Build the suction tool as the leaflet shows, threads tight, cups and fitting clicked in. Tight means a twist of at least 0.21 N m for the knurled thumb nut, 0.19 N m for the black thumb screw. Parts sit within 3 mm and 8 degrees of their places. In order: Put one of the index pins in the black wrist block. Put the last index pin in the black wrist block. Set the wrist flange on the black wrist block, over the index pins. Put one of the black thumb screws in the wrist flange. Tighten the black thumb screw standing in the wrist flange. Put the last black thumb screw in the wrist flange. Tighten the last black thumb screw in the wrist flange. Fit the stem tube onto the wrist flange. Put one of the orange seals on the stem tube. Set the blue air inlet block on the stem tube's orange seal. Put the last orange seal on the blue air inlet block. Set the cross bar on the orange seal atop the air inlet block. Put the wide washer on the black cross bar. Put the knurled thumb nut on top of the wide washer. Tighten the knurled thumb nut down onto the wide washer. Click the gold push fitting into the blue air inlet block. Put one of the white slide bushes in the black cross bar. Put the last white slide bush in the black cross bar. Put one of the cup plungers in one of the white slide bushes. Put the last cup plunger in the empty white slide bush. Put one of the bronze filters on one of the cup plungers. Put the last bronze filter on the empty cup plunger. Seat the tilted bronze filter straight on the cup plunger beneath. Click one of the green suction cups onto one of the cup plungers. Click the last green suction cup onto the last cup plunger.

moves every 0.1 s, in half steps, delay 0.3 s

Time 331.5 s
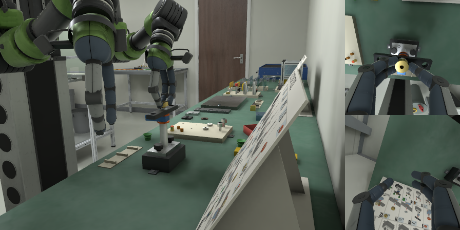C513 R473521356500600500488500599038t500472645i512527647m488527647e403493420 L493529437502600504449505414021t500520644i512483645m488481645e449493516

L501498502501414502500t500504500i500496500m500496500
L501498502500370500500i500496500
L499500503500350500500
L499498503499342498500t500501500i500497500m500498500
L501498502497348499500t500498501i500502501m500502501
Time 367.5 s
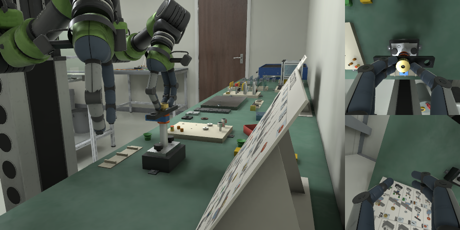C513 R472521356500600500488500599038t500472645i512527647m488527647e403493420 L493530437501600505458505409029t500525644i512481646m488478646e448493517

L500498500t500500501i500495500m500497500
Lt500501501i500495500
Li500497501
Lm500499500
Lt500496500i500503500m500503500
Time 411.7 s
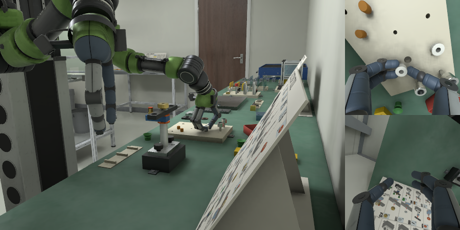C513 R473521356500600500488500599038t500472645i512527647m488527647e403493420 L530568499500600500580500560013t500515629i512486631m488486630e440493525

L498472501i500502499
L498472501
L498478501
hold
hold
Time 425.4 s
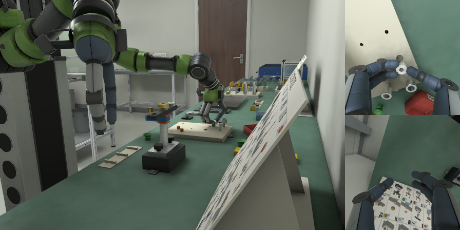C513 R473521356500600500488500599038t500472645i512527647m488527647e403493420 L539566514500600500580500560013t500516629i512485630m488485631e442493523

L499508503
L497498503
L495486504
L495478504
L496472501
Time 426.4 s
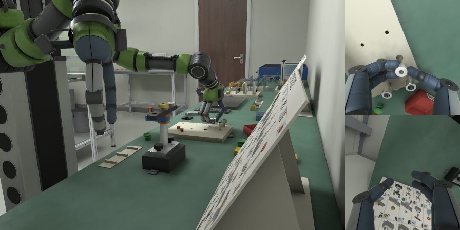C513 R473521356500600500488500599038t500472645i512527647m488527647e403493420 L539565514500600500580500560013t500516629i512485630m488486630e442493523

L498498501
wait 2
L498498501
L497496497t500496499i500503499m500503499
L488482481500502500500t500493497i500505498m500506498
L476466457500506500500t500491495i500507496m500508496
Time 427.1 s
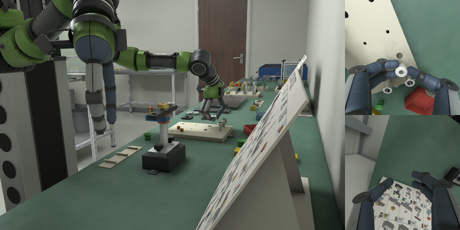C513 R473521356500600500488500599038t500472645i512527647m488527647e403493420 L539563514500600500580500560013t500516629i512485630m488486630e442493523

L459452425500510500500
L445442400500514500500t500491495i500508496
L435434386500518500500t500492496i500508497
L428430380500520500500
L423428377499522503500
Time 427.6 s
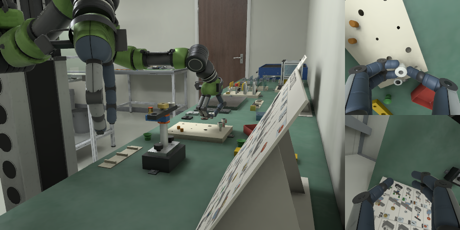C513 R473521356500600500488500599038t500472645i512527647m488527647e403493420 L536558507500600500582499557011t500514628i512486630m488486630e440493524

L418430373499524503500
L420430372499526503500
L422430372499526503500
L424430373499526503500
L424428373499526503500
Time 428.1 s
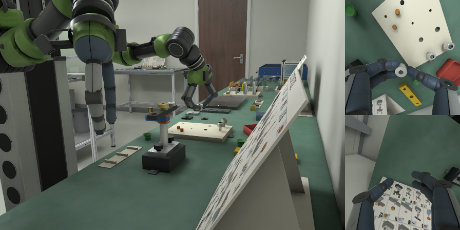C513 R473521356500600500488500599038t500472645i512527647m488527647e403493420 L521544483501600501589499545011t500514628i512486630m488486630e438493528

L422426374499526503500
L422426372499526503500
L421426370499524503500
L424428367499524503500
L424436365499522503500
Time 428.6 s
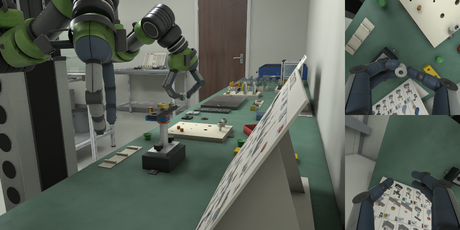C513 R473521356500600500488500599038t500472645i512527647m488527647e403493420 L507531458501600501596499529011t500514628i512486630m488486630e443493524

L425454370499518503500
L438500398499512503500
L455548432501508502500
L476574465
L489576487498502501500
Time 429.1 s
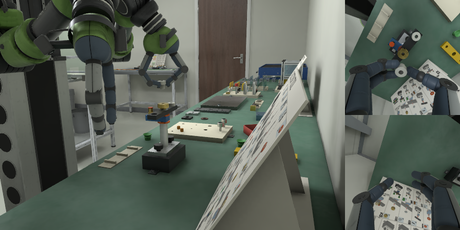C513 R473521356500600500488500599038t500472645i512527647m488527647e403493420 L494519434500600501599500515011t500514628i512486630m488486630e450492508

L495552497
hold
L499510503
hold
hold
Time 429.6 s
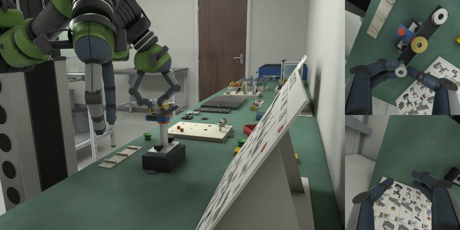C513 R473521356500600500488500599038t500472645i512527647m488527647e403493420 L488531425499600501599500512011t500514628i512486630m488486630e449492504

hold
hold
hold
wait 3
L499504503497500518500
L499508503496500535500
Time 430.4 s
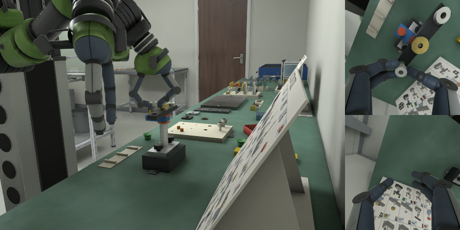C513 R473521356500600500488500599038t500472645i512527647m488527647e403493420 L488531425499600500599501512011t500514628i512486630m488486630e449492505

L501510504494500548500
L501506504493500550500
L503502503494500548500
L501502504494500542500
L501504504496500528500
L501504504
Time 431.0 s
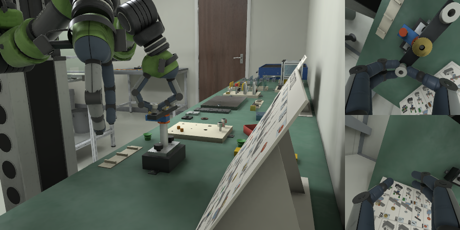C513 R473521356500600500488500599038t500472645i512527647m488527647e403493420 L488533425479598498597521512011t500514628i512486630m488486630e452491503

L503504503
L505502503
L505500503
L505500503499500498500
L503502503502500487500
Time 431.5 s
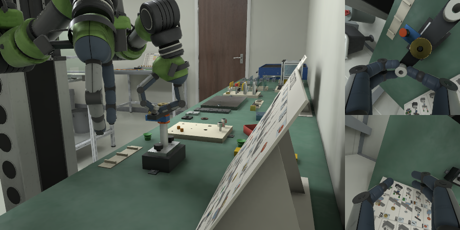C513 R473521356500600500488500599038t500472645i512527647m488527647e403493420 L488534425461592496591540511011t500514628i512486630m488486630e455490501

L499502504504500473500
L495502504505500463500
L492504502505500456500
L492504501504500455500
L492506501504500455500
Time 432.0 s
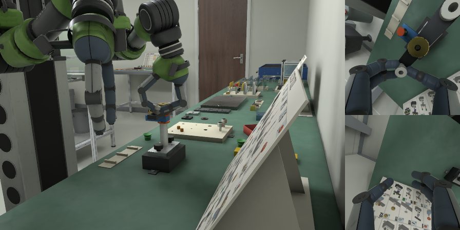C513 R473521356500600500488500599038t500472645i512527647m488527647e403493420 L489534425465594497593535511011t500514628i512486630m488486630e455491502

L492504502504500465500
hold
L497504503
hold
hold
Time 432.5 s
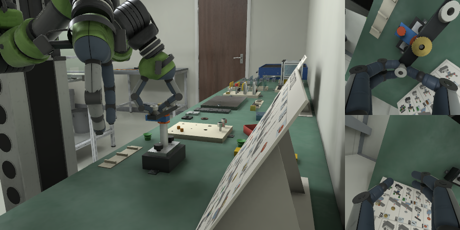C513 R472521356500600500488500599038t500472645i512527647m488527647e403493420 L488534425493600500599507512011t500514628i512486630m488486630e450492504

hold
L497500503
L497496503
L497492503
L497490503
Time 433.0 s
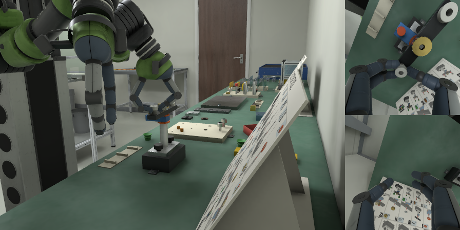C513 R473521356500600500488500599038t500472645i512527647m488527647e403493420 L488534425497600500599503512011t500514628i512486630m488486630e450492505

hold
hold
L499496503
hold
hold
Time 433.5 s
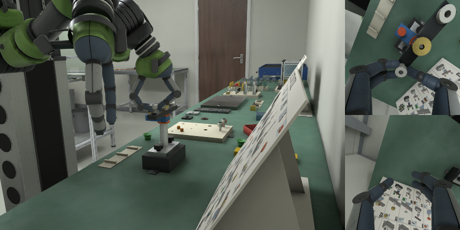C513 R473521356500600500488500599038t500472645i512527647m488527647e403493420 L488533425497600500599503512011t500514628i512486630m488486630e449492505

L501498502495500516500
L500498500491500532500
L502498499491500545500
L503498501490500549500
L503500503492502547500
L503502503494500540500
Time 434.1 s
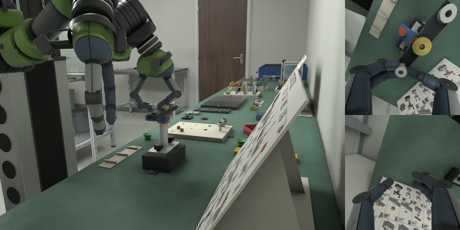C513 R472521356500600500488500599038t500472645i512527647m488527647e403493420 L488533425491600499599510512011t500514628i512486630m488486630e450492504

L501504504496500528500
L501504502
L503502501
L507500502
L508500504
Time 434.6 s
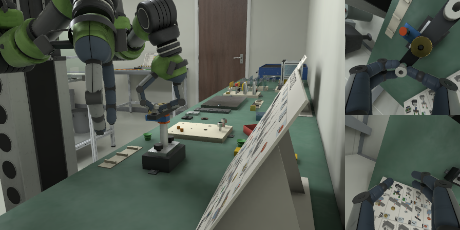C513 R473521356500600500488500599038t500472645i512527647m488527647e403493420 L488533425462592494592538511011t500514628i512486630m488486630e455491502

L506500505499500498500
L501502504502500487500
L497500503502500472500
L494502502504500461500
L492502501505500456500
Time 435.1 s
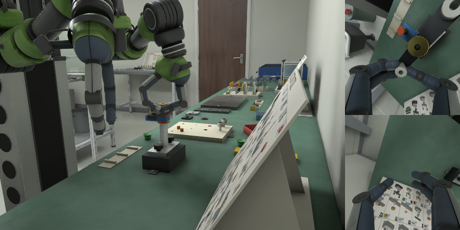C513 R473521356500600500488500599038t500472645i512527647m488527647e403493420 L489534425459591494591541511011t500514628i512486630m488486630e456490501

L490504501506500454500
L490504501504500455500
L492502502504500465500t500493497i500508495
hold
L497502503
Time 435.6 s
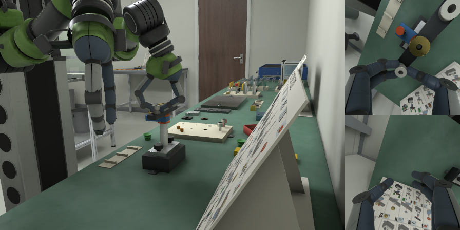C513 R472521356500600500488500599038t500472645i512527647m488527647e403493420 L489534425481598497597519512011t500514628i512486630m488486630e452491504

hold
hold
hold
L499498503
L499494503
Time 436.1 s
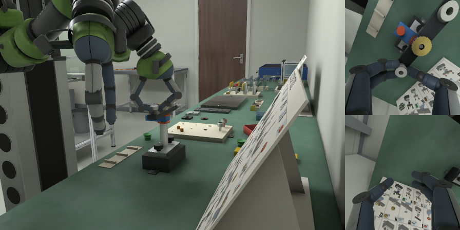C513 R473521356500600500488500599038t500472645i512527647m488527647e403493420 L489534425496600498599504512011t500514628i512487629m488486630e449492506

L499490503
L499488503
hold
hold
Lt500492496i500507497
L499498503
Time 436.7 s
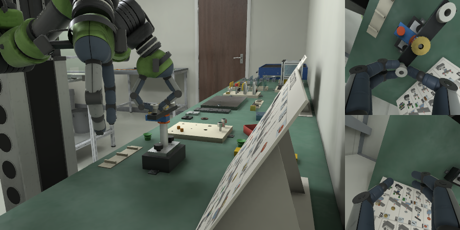C513 R473521356500600500488500599038t500472645i512527647m488527647e403493420 L489533425496600498599504512011t500515629i512487629m488487630e449492505

hold
hold
L498500501495500512500
L498502501491500524500
L500502500489500537500
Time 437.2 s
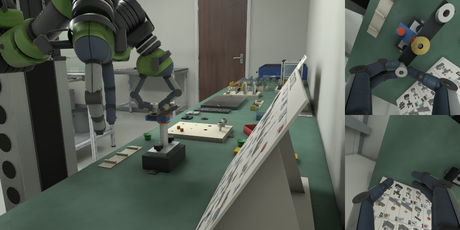C513 R473521356500600500488500599038t500472645i512527647m488527647e403493420 L489533425496600498599504512011t500515629i512487629m488487630e449492505

L501502502491500545500
L501500504491500545500
L501502504494500540500
L501502504494500529500
L499504503
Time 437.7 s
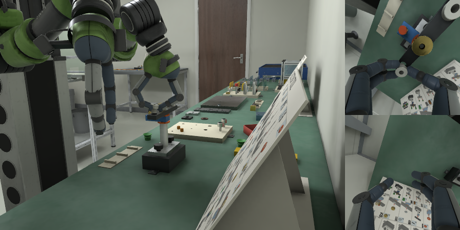C513 R473521356500600500488500599038t500472645i512527647m488527647e403493420 L488533424477597493596524511011t500515629i512487629m488487630e451492505

L501504504
L503504503
L506502505t500492496i500506498m500506498
L505500503501500497500
L503498501501500485500m500507498
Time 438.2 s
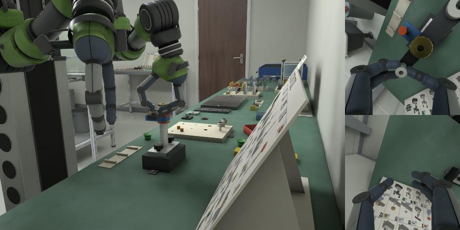C513 R473521356500600500488500599038t500472645i512527647m488527647e403493420 L488534425462592491591539510008t500513628i512488629m488488629e454491504

L498498501504500472500i500503499m500509496
L494498502505500463500t500493497
L494500502506500458500
L492502502504500455500
L492502502504500455500
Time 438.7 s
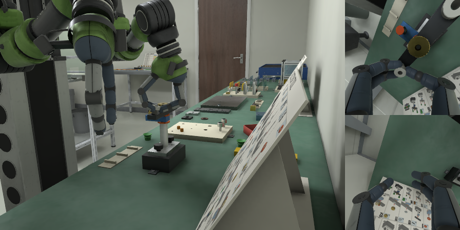C513 R473521356500600500488500599038t500472645i512527647m488527647e403493420 L489534425470595492594531511005t500512628i512491628m488487631e454491504

L494502502504500465500
hold
Lt500493496i500504500m500510495
hold
hold
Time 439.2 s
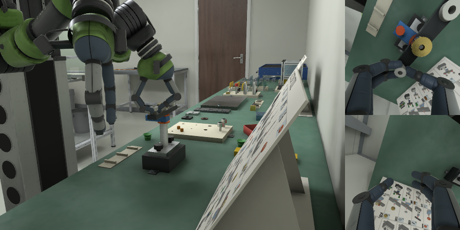C513 R473521356500600500488500599038t500472645i512527647m488527647e403493420 L489535425497600495599504512003t500511628i512491628m488488631e449492507

hold
L498504501
L498508501t500493496i500503498m500509495
Lt500497498i500501499m500504498
Lt500504501i500496500m500496501
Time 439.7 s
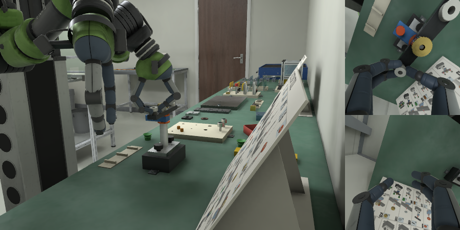C513 R473521356500600500488500599038t500472645i512527647m488527647e403493420 L489535425499600496599502512006t500512629i512491630m488487632e449492507

Lt500510502i500490501m500491501
Lt500513502i500487501m500489500
hold
hold
Lt500502500
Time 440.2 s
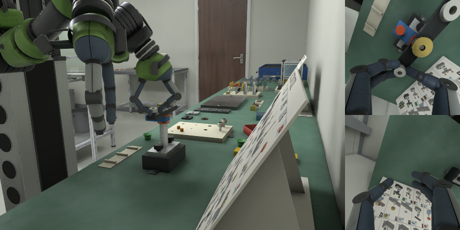C513 R473521356500600500488500599038t500472645i512527647m488527647e403493420 L489535424499600496599502512014t500516628i512486630m488483631e449492507

Lm500499500
L499494504
L499486504m500501501
L497474505
L497466503
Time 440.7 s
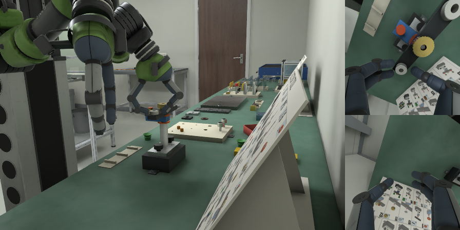C513 R473521356500600500488500599038t500472645i512527647m488527647e403493420 L489536424499600496599502512030t500524629i512477631m488477630e449492507

L497472503
hold
L499492503
hold
hold
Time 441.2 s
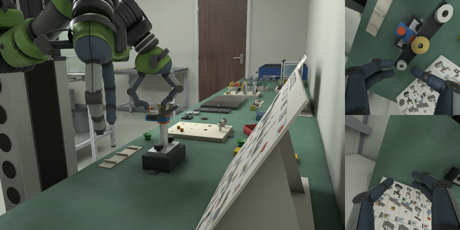C513 R473521356500600500488500599038t500472645i512527647m488527647e403493420 L488531425499600496599502512029t500524629i512477631m488478631e449492507

hold
Lt500502503i500498503m500498502
Lt500513511i500488510m500487510
Lt500531517i500469516m500469516
Lt500543514i500461514m500461514
Lt500536505i500466506m500466506
hold
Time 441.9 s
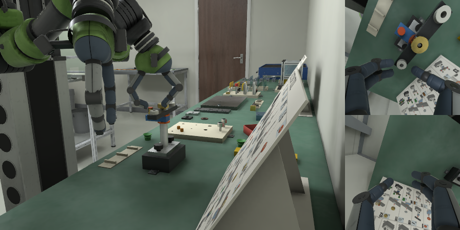C513 R473521356500600500488500599038t500472645i512527647m488527647e403493420 L488531425499600496599502512036t500528633i512474635m488474634e449492507

Lt500509498i500488498m500488498
hold
hold
L508492527
L521484552m500499500
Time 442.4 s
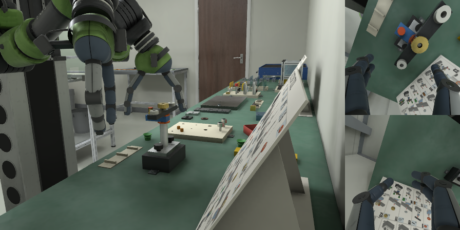C513 R473521356500600500488500599038t500472645i512527647m488527647e403493420 L488531425499600496599502512125t500573646i512430647m488430647e449492507

L535474583
L544466606t500496500i500505500m500505500
L551462622t500488500i500513500m500513500
L558464631t500488500i500512500m500512500
L564482631500492500500t500489500i500511500m500511500
